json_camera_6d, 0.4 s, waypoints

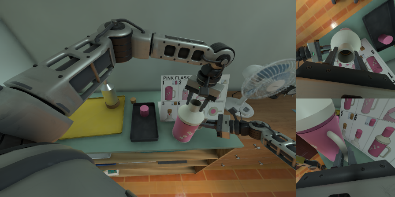R 293 133 541, -74 2 67, 54 -57 62, 14. L 203 29 429, 0 73 68, -73 -46 50, 48. Base. Head 28 43. Camera 567, 0 -73 -68
{"right": {"position": [0.293, 0.133, 0.541], "rotation": [-0.397, -0.819, -0.414, 0.540, -0.573, 0.616], "gripper": 0.014}, "left": {"position": [0.203, 0.029, 0.429], "rotation": [-0.683, 0.498, -0.535, -0.730, -0.464, 0.501], "gripper": 0.048}, "base": [0.000, 0.000, 0.000], "head": [0.490, 0.749]}

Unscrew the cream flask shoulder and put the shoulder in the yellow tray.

{"right": {"position": [0.294, 0.136, 0.543], "rotation": [-0.408, -0.817, -0.407, 0.536, -0.575, 0.618], "gripper": 0.000}, "left": {"position": [0.203, 0.028, 0.428], "rotation": [-0.269, 0.655, -0.706, -0.963, -0.182, 0.198], "gripper": 0.038}, "base": [0.000, 0.000, 0.000], "head": [0.488, 0.749]}
